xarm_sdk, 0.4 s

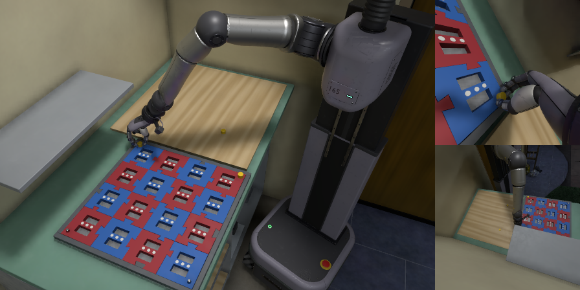R 446 -510 851, 0 0 -100, 61 -79 0, 13, tips 13 25 104, 20 51 105, 5 51 105, -8 34 53. Base. Camera 926 250 1655, -55 -47 -69, -65 76 0
arm.set_servo_cartesian([446.2, -510.2, 851.3, 179.7, 0.0, 37.9])
arm.set_gripper_position(139)
arm.move_thumb(12.6, 25.3, 104.1)
arm.move_index(19.7, 51.5, 104.7)
arm.move_middle(5.5, 50.6, 105.1)
arm.move_ring(-8.4, 33.7, 53.0)
base.move(0.0, 0.0, 0.0)

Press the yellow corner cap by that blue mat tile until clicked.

arm.set_servo_cartesian([447.4, -511.3, 854.0, 179.7, 0.0, 37.9])
arm.set_gripper_position(0)
arm.move_thumb(13.6, 31.1, 103.4)
arm.move_index(19.5, 49.1, 105.0)
arm.move_middle(5.4, 48.2, 104.3)
arm.move_ring(-8.4, 34.7, 50.6)
base.move(0.2, 0.0, 0.0)
